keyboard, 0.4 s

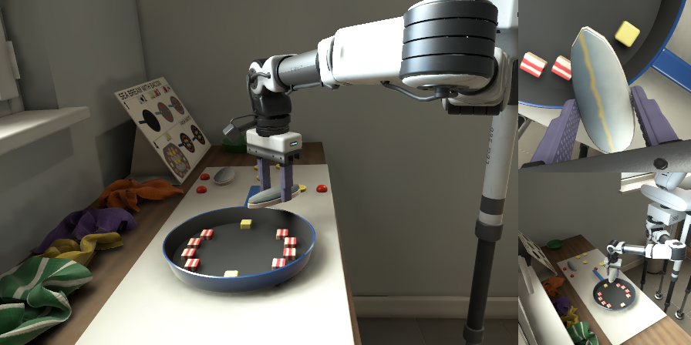R 15 299 778, 0 100 0, -63 0 77, 52. Base. Camera 391, -2 31 95, 100 6 0

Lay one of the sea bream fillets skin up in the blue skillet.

> a26 f9 s69 q31 x2
